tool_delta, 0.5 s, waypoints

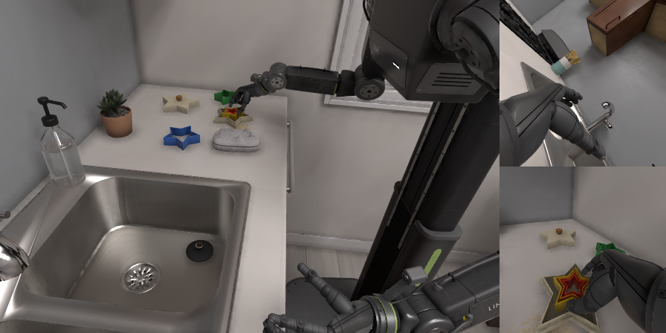R -26 515 1095, -48 83 -27, -49 0 87, 35, tips 12 7 104, 12 72 105, 5 36 62, -8 34 55, -18 33 47. L 77 399 266, -85 -17 50, 50 3 86, 81, tips 13 10 103, 18 -89 104, 3 -89 105, -11 -90 102, -24 -88 86. Base. Camera 1472, 3 58 82, 100 -5 0

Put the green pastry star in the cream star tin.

R495579454484503524501t500499500i500500500m500500500r500500501l501500502 L500500500 B500500500
